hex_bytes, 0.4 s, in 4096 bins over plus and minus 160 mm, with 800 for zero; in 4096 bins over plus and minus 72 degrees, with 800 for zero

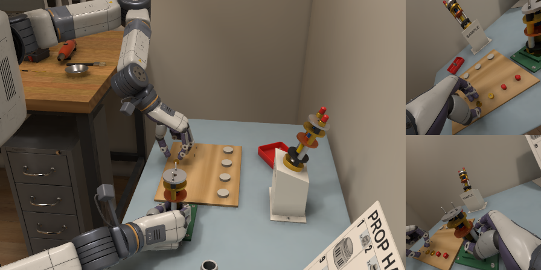R -57 611 744, 15 36 92, 99 -12 -12, 7, tips 22 31 124, 17 63 125, 6 43 72, -10 40 64, -21 39 58. L -72 612 972, 2 100 0, -99 2 12, 19, tips 15 -30 124, 23 -64 125, 6 -64 125, -10 -40 66, -22 -39 60. Base. Camera 1475, 0 50 87, 100 -1 0

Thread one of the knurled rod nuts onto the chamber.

800800800800800800E9D8008008008008008008008008008008008008008008008037FF83A800800800C70800800800800800800800800800800800800800800800800800800
